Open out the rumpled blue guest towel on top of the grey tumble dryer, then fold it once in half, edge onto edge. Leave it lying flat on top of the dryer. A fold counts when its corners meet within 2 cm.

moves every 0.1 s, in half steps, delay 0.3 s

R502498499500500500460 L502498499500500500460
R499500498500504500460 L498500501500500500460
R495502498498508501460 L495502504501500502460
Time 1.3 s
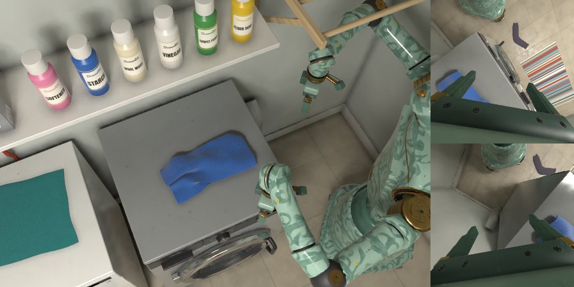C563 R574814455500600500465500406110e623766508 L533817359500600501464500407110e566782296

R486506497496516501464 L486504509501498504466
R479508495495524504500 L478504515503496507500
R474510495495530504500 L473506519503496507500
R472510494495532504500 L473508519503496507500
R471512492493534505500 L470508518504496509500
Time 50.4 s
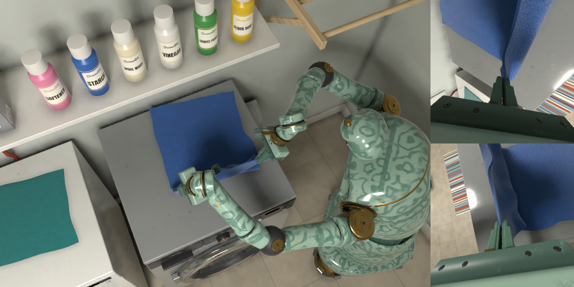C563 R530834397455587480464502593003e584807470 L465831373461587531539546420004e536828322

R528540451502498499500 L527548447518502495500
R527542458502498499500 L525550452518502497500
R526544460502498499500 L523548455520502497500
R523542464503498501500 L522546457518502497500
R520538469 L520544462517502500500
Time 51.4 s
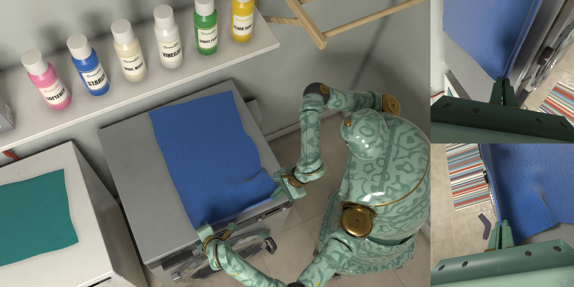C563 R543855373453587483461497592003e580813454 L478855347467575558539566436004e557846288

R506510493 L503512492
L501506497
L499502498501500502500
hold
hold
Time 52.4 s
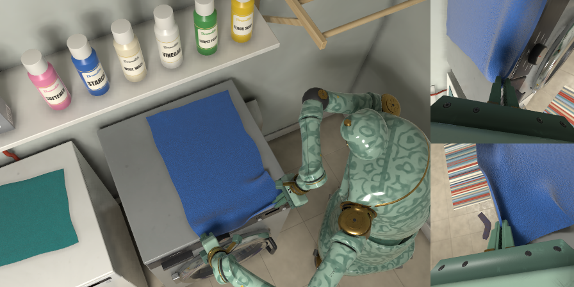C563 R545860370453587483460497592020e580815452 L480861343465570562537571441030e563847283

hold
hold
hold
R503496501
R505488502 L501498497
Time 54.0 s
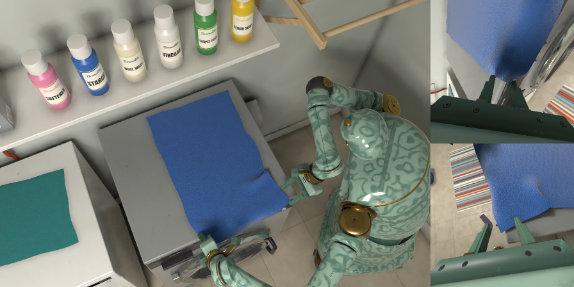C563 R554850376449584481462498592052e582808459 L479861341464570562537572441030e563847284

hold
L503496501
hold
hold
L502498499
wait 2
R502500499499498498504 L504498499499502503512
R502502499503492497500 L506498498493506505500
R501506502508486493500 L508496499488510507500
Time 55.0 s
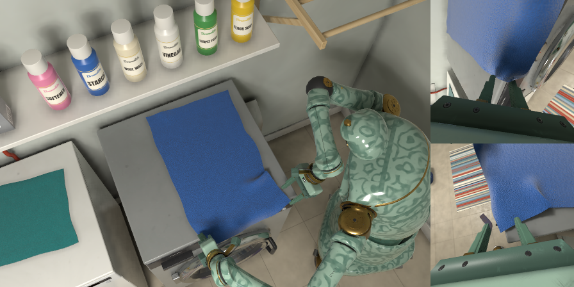C563 R554850376449584481462498592052e582808459 L479860341464570562537571441030e563847284

R501512502510480488500e493514503 L508496499483514511500
R501514502511476485500e489522498 L510496498479516512500
R501514502511474485500e492516495 L512496498477518513500
R498514501511474485500 L512496498478518515500
R500512500511476485500 L512494498478518515500
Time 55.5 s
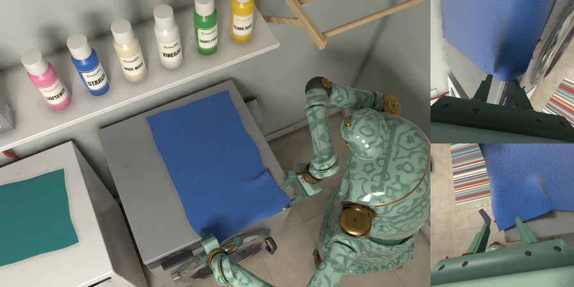C563 R554852376458588480451496587056e581811460 L480860340465574558527567431042e563847284

R501514502512478487500 L511496496475518514500
R499514503509482490500 L512500498475518514500
R500514500504490494500 L513502499478518515500
R500514500503496497500 L514502497478518515500
R497514499 L514504497477516513500
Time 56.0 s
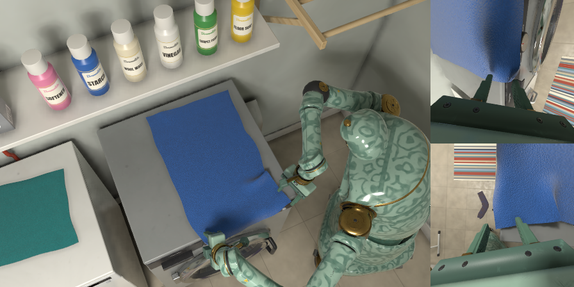C563 R554857376474595483432495573056e580813457 L483859340463581546506552415042e562846284

R497514499 L513506499479516512500
R499514498 L511508500485512510500
R502512499 L509508501489508506500
R502510499 L504508500494504502500
R500506500 L503506501498502501500
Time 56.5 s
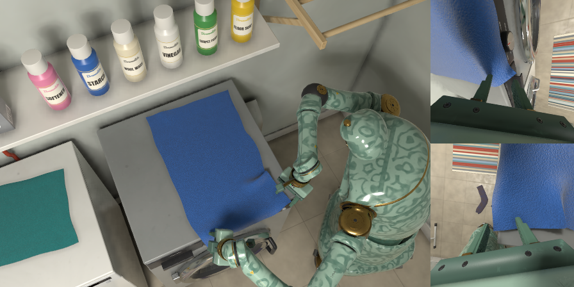C563 R553861376477596484430495571056e579815456 L486861339459584536486533407042e564846283

hold
hold
L500498500
hold
hold
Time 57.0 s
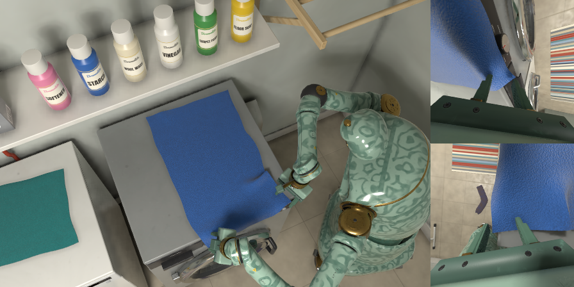C563 R553862376477596484430495571056e579816456 L487863339458584534483529406042e565846283

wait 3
R500502500500500500460 L502498499504498500514
R500502500500500500460 L503498497510494498500
R502504499499500498490 L503496492516490498500
R503504501499500498492 L505496490525486497500
R501504502500500500490 L507496489528484496500
R502504499500500500490 L507494489528484496500
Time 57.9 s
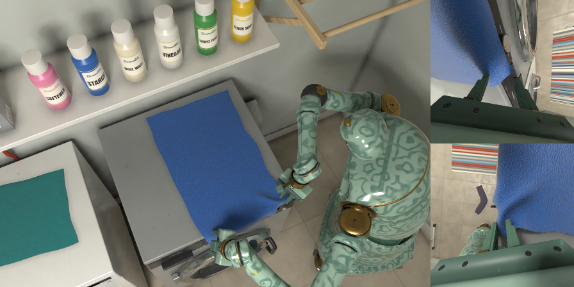C563 R553862376477596484430495571032e579816456 L487862339457582538487536408056e567846281

R500506500500500500490 L507494489530484495500
R500506500499500498490 L504494488530484495500
R502506499499500498495 L503496486530484495500
R500506500500500500495 L504496488531484497500
L505498490531484497500
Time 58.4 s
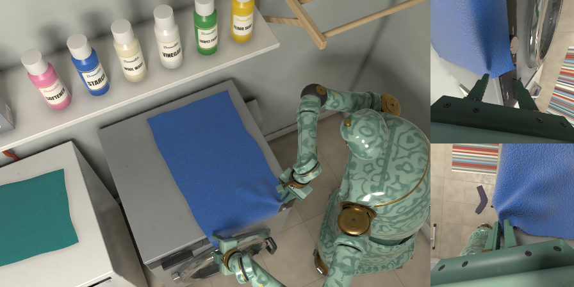C563 R553862376477596484430495571010e579816457 L489861336454572552503560420056e577844276

L503498492528484496500
L500504496528484496500
R501506502500500500490 L499508498530484495500
L497510499531482497500
L498510501529484498500
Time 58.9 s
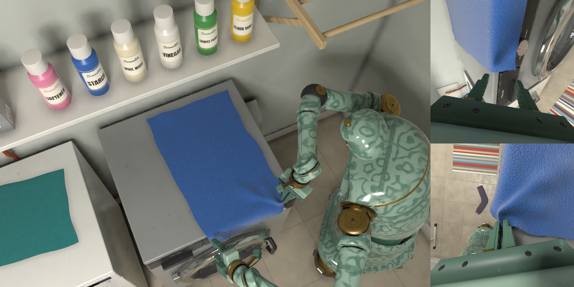C563 R553862376477596483429495571006e579816457 L489861333447557563516579441056e586841273

L496510501526486496500
L490512508522488496500
L485512516512492498500
L481514522506496500500
L481512522
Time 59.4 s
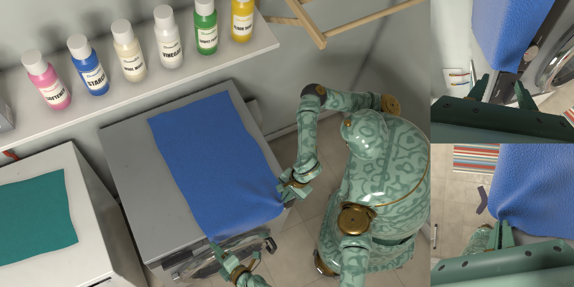C563 R553862376477596483429495571004e578816457 L488864334440542568526591467056e590840272

R500508500 L484510519500500500500
L489504515
L494502507
hold
hold
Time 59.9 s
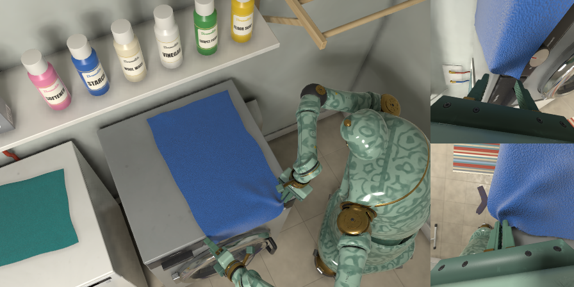C563 R553862376477596483430496571004e579816457 L483867339439541568527591470056e584842273

hold
R501506502 L501496497495502498464
R499504503 L504490494492504495500
R499500503 L505482492484506491500
R499496503 L508478488478508487500
R499494503 L507476491475508484500
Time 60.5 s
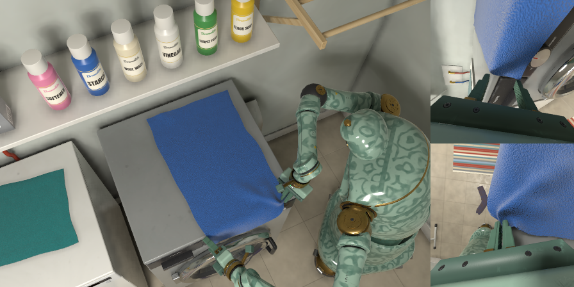C563 R553862376477596483429495571004e579816457 L483867339440543567528590467023e584842273

R501490502 L506474498472508483500
R501488502 L501476504470510484500
R501490502 L501478508472510483500
R501490502 L500478511472510483500e433510536
R501488502 L500476511472510483500
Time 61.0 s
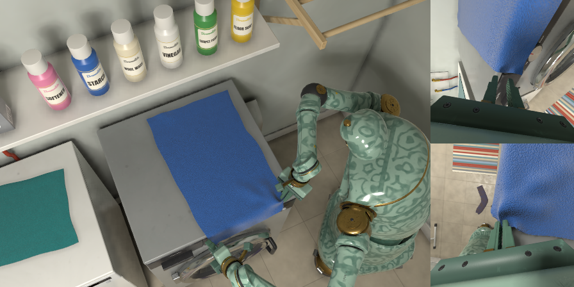C563 R553860377477596483430495571004e579815457 L485861337452564560536577447020e575844277

R501488502 L502474510473510485500
R499490503 L502478510470510484500
R500490504 L501482513470510484500
R501490504 L500484517472510483500
R501490504 L498492522472510483500
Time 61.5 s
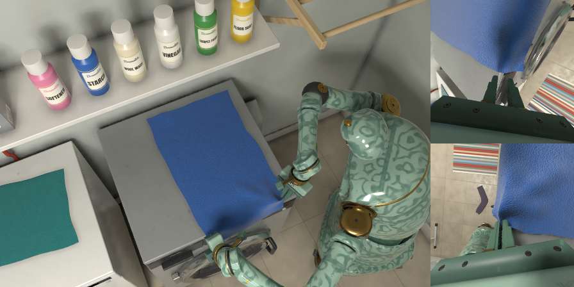C563 R552858377477596483429495571004e580813457 L485855339468584544540554426020e557845288

R500490504 L495500527470510484500
R498490505 L495506532471510485500
R498490505 L495508532473508485500
R500490504 L494508530475508484500e474460555
R500490504 L495506526475508486500e478456553
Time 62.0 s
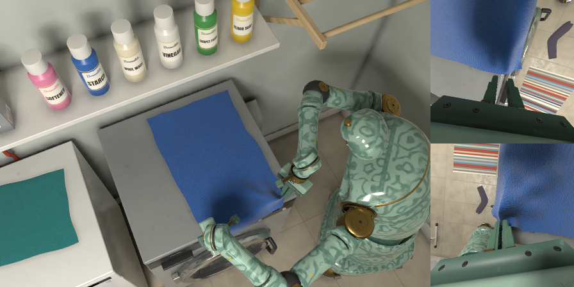C563 R552855378477596483429495571004e580812458 L484853344486597522539526412020e544837303

R501492504 L496502519481506490500e486464542
R501496502 L498502511487504494500
hold
hold
hold
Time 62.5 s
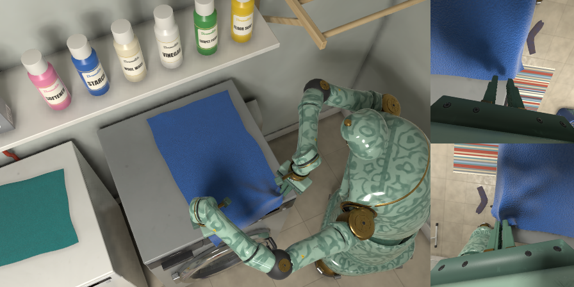C563 R551853379477596483429495571004e581811459 L482855351500600501535501406020e539828315

hold
L503508501
L503518501
L502526499e501506491
L500530500
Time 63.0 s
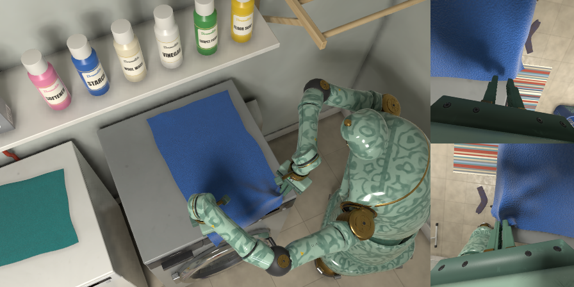C563 R551853379477596483429495571004e581811459 L482856351500600500534500406020e539829315

L501526502
L501518502
R501498502 L498508507
R498500505 L493508515
R495500510 L487508528
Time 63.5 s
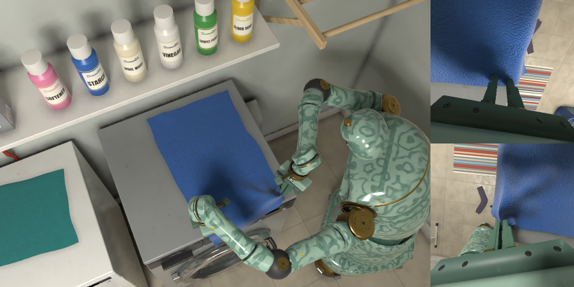C563 R551853379477596483429495571004e581811459 L482862352500600500534500406020e539831313

R494500513 L483508541
R493500515 L481508546
R494500517 L477508547
R494500517 L476508550
R494498517 L478508549
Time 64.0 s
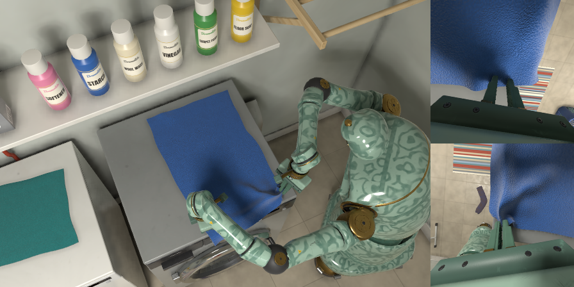C563 R551853382477596483429495571004e581811461 L479862358500600500534500406020e536831321

R493498515 L481506546
R494500513 L483504539
R497500508 L487498527
R499498503 L494488513
R500498500 L503474492
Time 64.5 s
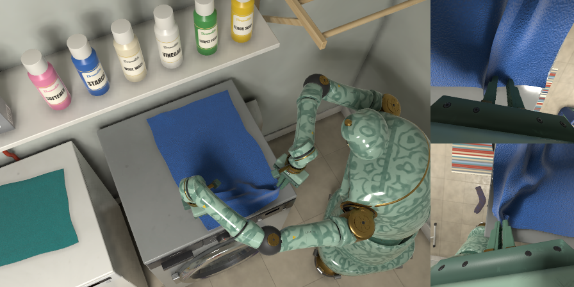C563 R549853386477596483429495571004e581812465 L473863370500600500534500406020e532830336

L511462472
L519460454
L522464447
L517472455
L512482470
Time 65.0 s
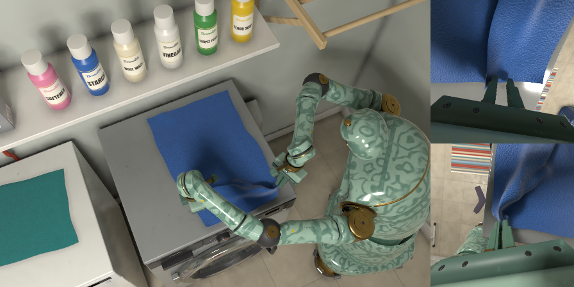C563 R548853387477596483429496571004e581812465 L473857369500600500534500406020e534826333

L508490486
hold
hold
hold
hold
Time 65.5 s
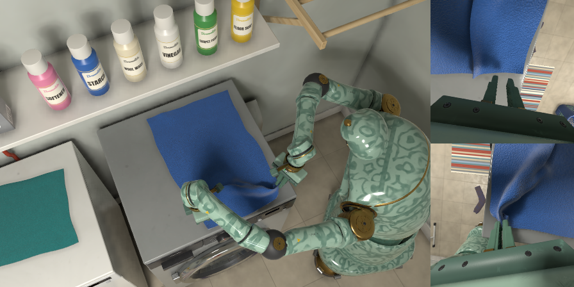C563 R548853387477596483429495571004e581812465 L477852360500600500534500406020e536824327

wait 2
L507502495502498499536
L514508491503492501500
L523516483503486501500
L530524478504482500500
L529530480504484500500
L522534485503488501500
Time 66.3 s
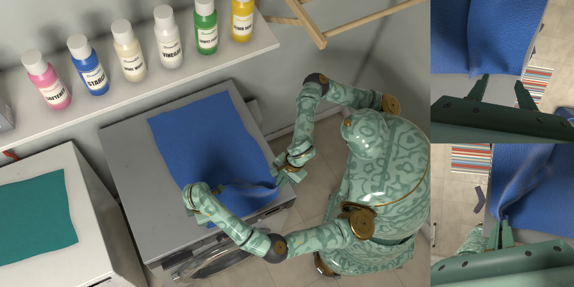C563 R548853387477596483429496571004e581812465 L479854358499600501540501408056e537825321

L512534493
L505528496
L502520499
L502510499
hold
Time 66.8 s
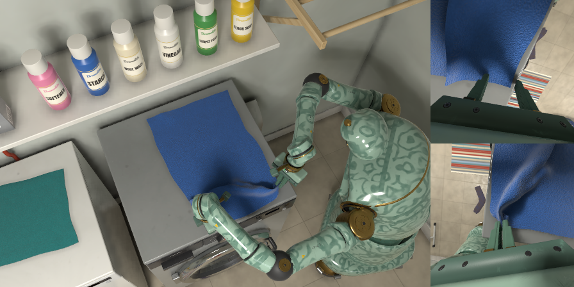C563 R548853387477596483429495571004e581812465 L484863355498600503548504412056e540831312

L502508499499500498500
hold
hold
L502508499497500499460
L502508499497500499460
L501508497499500498490
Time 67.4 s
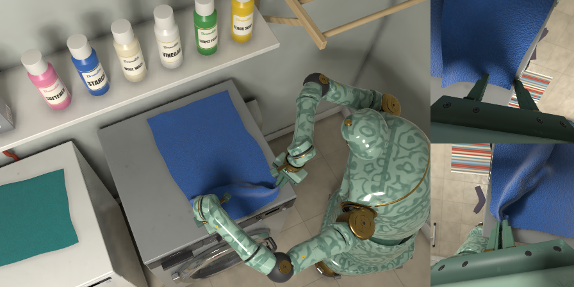C563 R548853387477596483429495571004e581812465 L484863355497600504548505412056e541831311

L501510497499500496490
L500508500497500499470
L498508501497502499500
hold
hold
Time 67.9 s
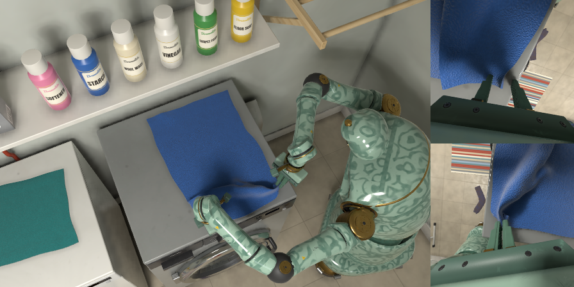C563 R548853387477596483429495571004e581812465 L484863355497600504548505413012e540831311

R500500500
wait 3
R501496497 L500504496
R500494496500502500500 L500496496498502501500
R503488492498506501500 L500480494499506503500
R505482492495508504500 L500464494500506506500
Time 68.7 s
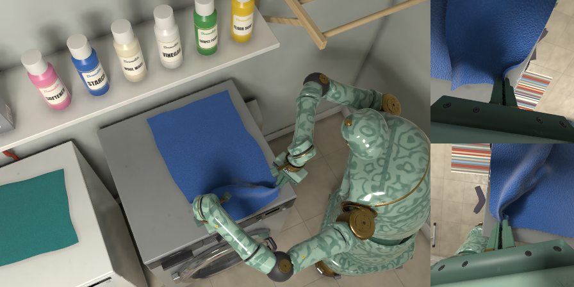C563 R548853387477596483429495571004e581811465 L484862355498600504548505412003e540831311

R507472491489508511500 L500448496507506512500
R507464491484510515500 L502442493513504517500
R508454488479510519500 L501436491519502521500
R510450488476510522500 L501434491520502524500
R508446488475512524500 L503432490523500526500
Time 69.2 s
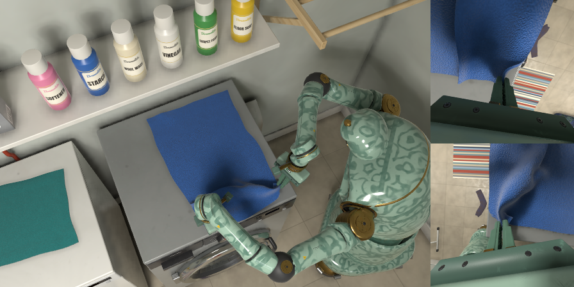C563 R549848385471593479434497575004e582810467 L484854354492599507544510411003e543828309

R508444488475512524500 L503430490523500526500
R508438486476508526500e506494517 L502426489523500528500
R507430489476504526500 L502422489523500528500
R507424489476502526500 L502420489523500528500
R507420489476500526500 L502416489523500528500
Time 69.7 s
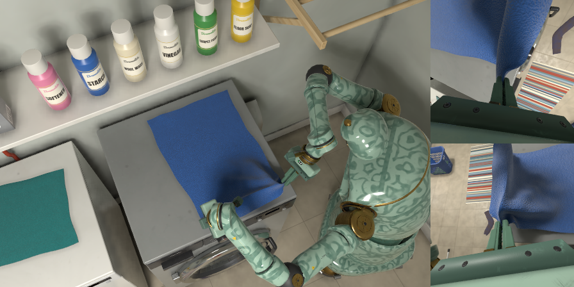C563 R551834382450579464442501582004e584807473 L484836351470592526537537415003e549828300

R507420489476498526500 L501414487523500528500
R507424489478498526500 L502422489523500526500
R507442491484500519500 L501442491516498520500
R507462495488500513500 L500462494511498513500
R504480499 L499482496
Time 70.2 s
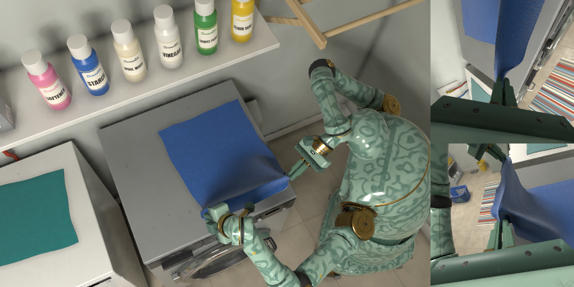C563 R552814378434554449442505581004e586805477 L485814348449574544525562425003e553827295

hold
hold
L500500500
hold
R504500500 L500500500
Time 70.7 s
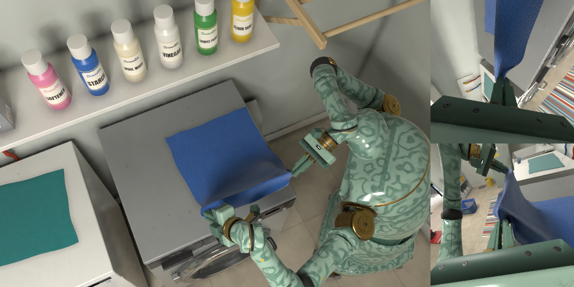C563 R553807377430545445441507581004e587804477 L485807347444566549520569430003e554827295

R506492500 L499492498501500502500
R508480499e511480500 L503478497e500488504
R510466498501500502500e517466500 L506464498499498503500e500474506
R511452500e519460499 L506452498499498503500e505458507
R509448501e521458498 L502448499e506452511
R503462501e516466498 L497462499e505462507
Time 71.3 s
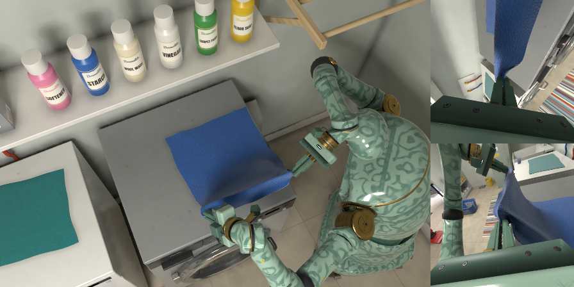C563 R553804377430545445441506581004e589800477 L485803347443566550519569430003e554824296

R501466502e513468499 L497468499e506466504
R503460501e515464501 L499462498e508458505
R506456500e519460499 L500458500e510454505
R504462500e515466501 L498464501e508460505
R499464503e515468501 L496466500e506460504
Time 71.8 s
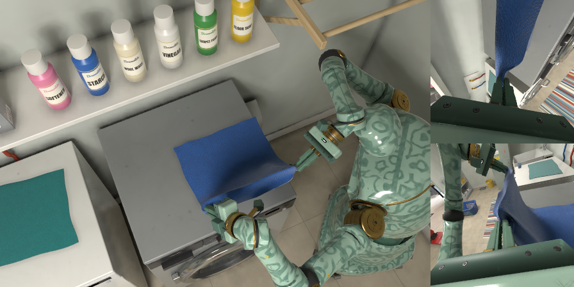C563 R554791377429544445441506581004e594789476 L486790347443565550519569431003e556812297

R501464502e515468501 L496468500e506460504
R503468503e513470501 L498470501e506466504
R501466504e513468501 L498466501e507464506
R501462502e515464499 L496464500e507458508
R503464501e515466499 L496466500e507460508
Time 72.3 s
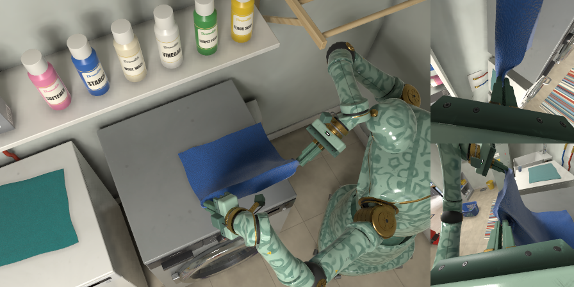C563 R554781377429544445441506581004e598780476 L486780347443565550519569430003e558800299

R501468502e513470499 L496472501e505466507
R497472503e509474501 L494478502e505468507
R499478503e509474501 L494484500e503472503
R499490503499500498500 L494494500499498498500e503482503
Le496496506
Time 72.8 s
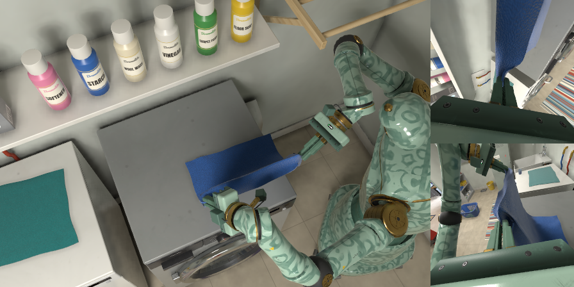C563 R554771377429544445441506581004e601771475 L486770347443565550519569430003e560790301

R500504504
hold
L502498499
hold
hold
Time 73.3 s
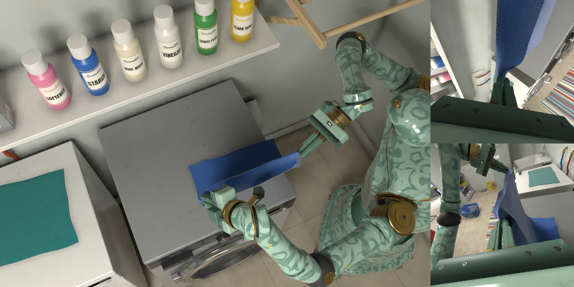C563 R552770378430545445441507581004e602770476 L484769347443566549520569430003e560788302

R503500501
hold
hold
hold
hold
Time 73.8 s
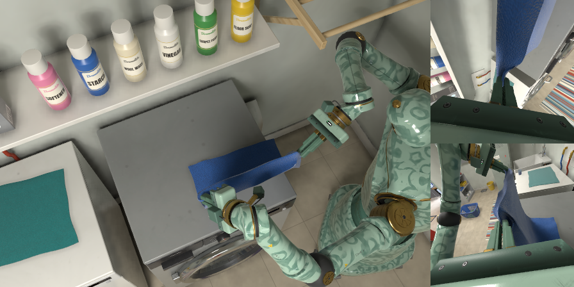C563 R553769377429545445441507581004e602770476 L485769347443566549520569430003e560788302

R505490496499498503500 L500490496501500504500
R509478490494498507500 L502474489505500507500
R513460482488498513500 L502450478509498514500
R516442475482498520500 L503430469513498518500
R520432469479496523500 L505418464517498521500
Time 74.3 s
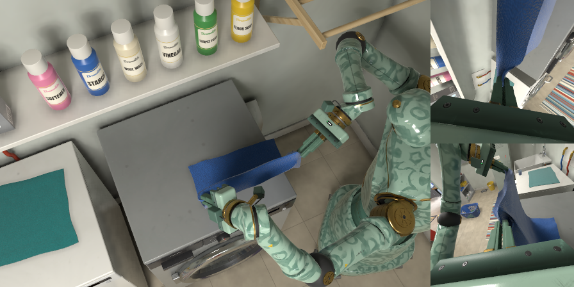C563 R553768377429543444441507580004e602770475 L485767347442564550518570431003e560787301

R521428464477496524500 L507416461517498521500
R524426461474496523500 L509416456517498521500
R526426456476496522500 L514418452517496521500
R527424453478496521500 L515422449516496520500
R526430456480496520500 L516430451513496518500
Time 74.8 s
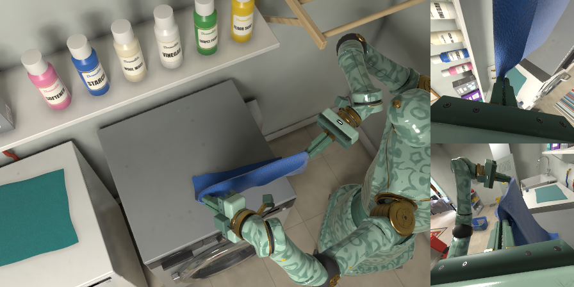C563 R556752369425519437438511577004e601769471 L487747338433547558506581442003e563782300

R522450468486498518500 L511450466509498514500
R514474486494502513500 L503474484508498510500
R505498507505508509500 L493498505
R498516522515512505500 L486516520
R493522533521516505500 L482524531
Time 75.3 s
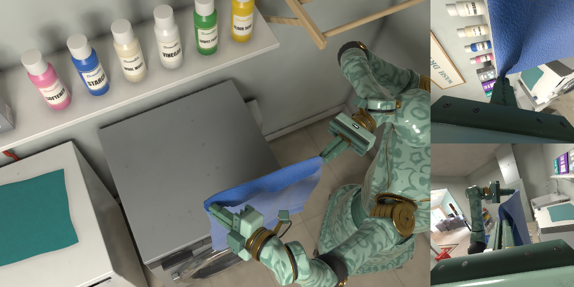C563 R561736358425497434434513574004e601766462 L491730327428529563493588452003e566778299

R491522538525520503500 L481526535
R490522536527522503500 L481524535
R491520533524520502500 L482522532
R495516527518516502500 L486518525
R498510518513510501500 L491512516
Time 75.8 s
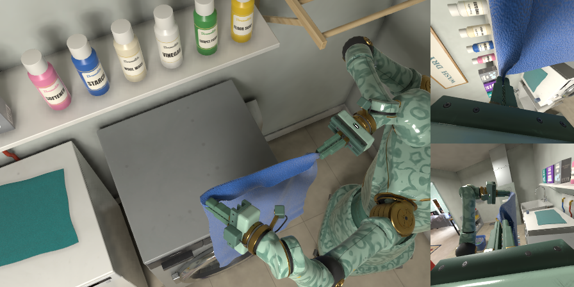C563 R558740365416503445445499584004e606760465 L488734334427527563492588453003e564783299

R502506510509506501500 L495508508
hold
R505500502
hold
hold
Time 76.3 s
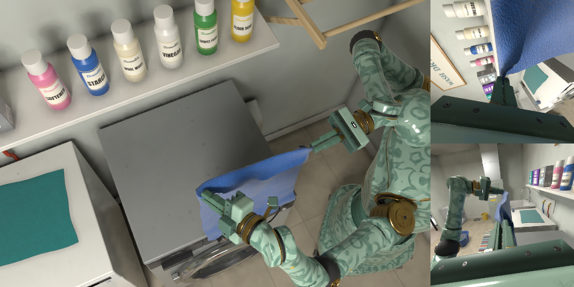C563 R556743370411507455454488588004e609757466 L486737339427527563492588453003e563785299

hold
hold
hold
hold
hold
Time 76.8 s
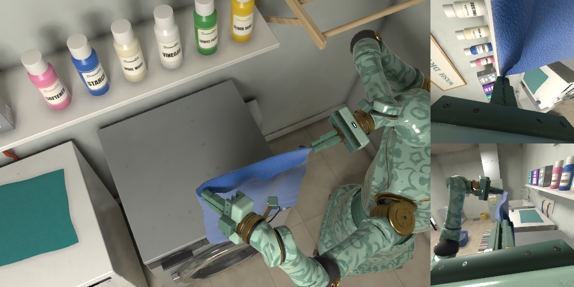C563 R556743370411507455454488588004e609757466 L486737339427527563492588454003e563785299

hold
hold
hold
hold
hold
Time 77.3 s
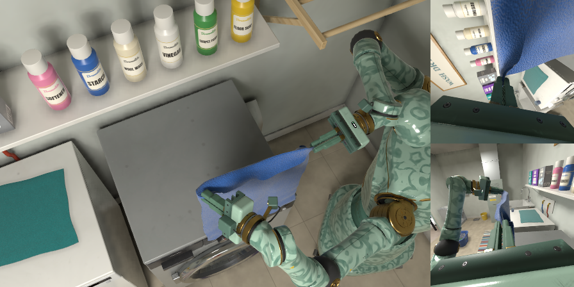C563 R556743370411507455454488588004e609757466 L486737339427527563492588454003e563785299

hold
hold
hold
hold
hold
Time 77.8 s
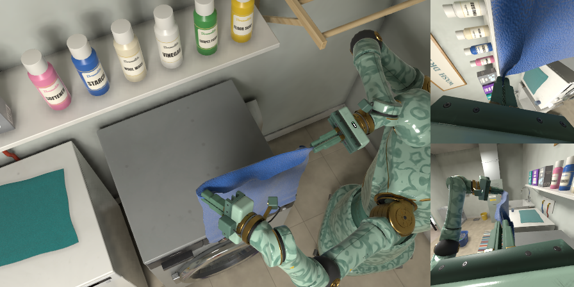C563 R556743370411507455454488588004e609757466 L486737339427527563492588454003e563785299

hold
hold
hold
hold
hold
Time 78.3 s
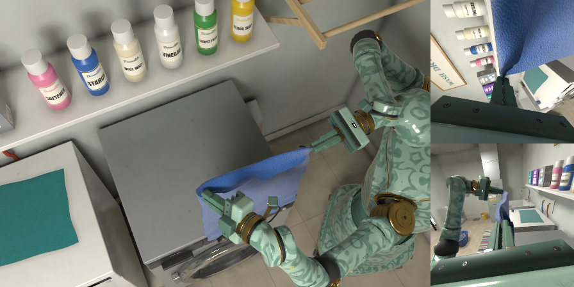C563 R556743370411507455454488588004e609757466 L486737339427527563492588454003e563785299

hold
hold
hold
hold
hold
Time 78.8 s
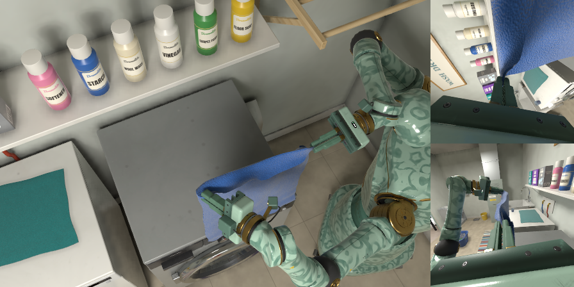C563 R556743370411507455454488588004e609757466 L486737339427527563492588454003e563785299

hold
hold
hold
hold
hold
